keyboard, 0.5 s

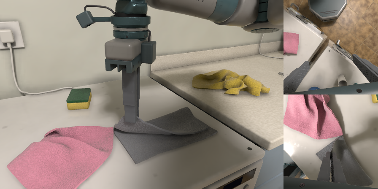R -19 225 376, 0 100 0, 28 0 96, 5. L -310 19 62, 0 100 0, -30 0 -95, 128. Camera 307, 0 42 91, 100 -1 0

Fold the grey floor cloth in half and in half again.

R> d13 f47 s24 z2
